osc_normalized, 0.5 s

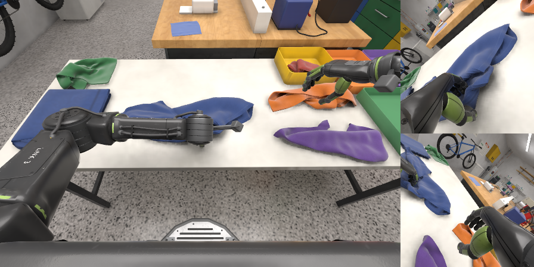R 491 -354 181, 14 10 -99, 81 56 17, 45, tips 15 17 124, 21 76 125, 4 77 125, -12 77 121, -28 79 110. L 439 -4 18, 0 0 -100, -99 -10 0, 47, tips 15 -16 124, 21 -78 125, 4 -78 125, -13 -79 122, -27 -80 110. Base. Head 0 55. Camera 94 -3 538, 57 0 -82, 0 -100 0

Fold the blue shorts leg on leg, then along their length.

[0.000, 0.000, 0.000, 0.000, 0.000, 0.000, 0.06, 0.000, 0.000, 0.000, 0.000, 0.000, 0.000, 0.000, 0.000, 0.000, 0.000, 0.000, 0.000, 0.000, 0.000, 0.000, 0.023, 0.001, -0.003, 0.000, 0.000, 0.000, 0.29, 0.001, -0.039, 0.000, 0.000, 0.039, 0.000, 0.000, 0.044, -0.002, 0.000, 0.040, 0.000, -0.001, 0.030, 0.000, 0.000, 0.000, 0.000, 0.000, 0.000]
